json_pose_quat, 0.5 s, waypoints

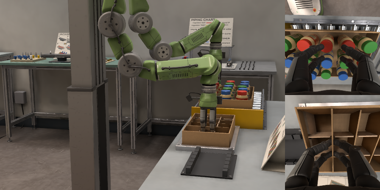R 420 -157 9, 0 0 -100, 10 100 0, 0, tips 19 -5 146, 18 7 146, -18 7 146, -18 -6 145. L 441 360 136, 0 0 -100, 11 99 0, 44, tips 18 30 147, 18 -30 147, -18 -30 147, -18 30 147. Base. Camera 454 -1881 474, -17 97 -19, 99 17 -1
{"right": {"position": [0.420, -0.157, 0.009], "rotation": [0.000, -0.048, -0.999, 0.001], "gripper": 0.000, "thumb": [0.019, -0.005, 0.146], "index": [0.018, 0.007, 0.146], "middle": [-0.018, 0.007, 0.146], "ring": [-0.018, -0.006, 0.145]}, "left": {"position": [0.441, 0.360, 0.136], "rotation": [0.001, 0.053, 0.999, -0.001], "gripper": 0.044, "thumb": [0.018, 0.030, 0.147], "index": [0.018, -0.030, 0.147], "middle": [-0.018, -0.030, 0.147], "ring": [-0.018, 0.030, 0.147]}, "base": [0.000, 0.000, 0.000]}

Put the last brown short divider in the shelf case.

{"right": {"position": [0.420, -0.157, -0.007], "rotation": [0.000, -0.051, -0.999, 0.001], "thumb": [0.019, 0.018, 0.132], "index": [0.018, -0.026, 0.124], "middle": [-0.018, -0.026, 0.124], "ring": [-0.018, 0.025, 0.125]}, "left": {"position": [0.442, 0.359, 0.136], "rotation": [-0.002, 0.052, 0.999, -0.001], "thumb": [0.018, 0.030, 0.146]}}
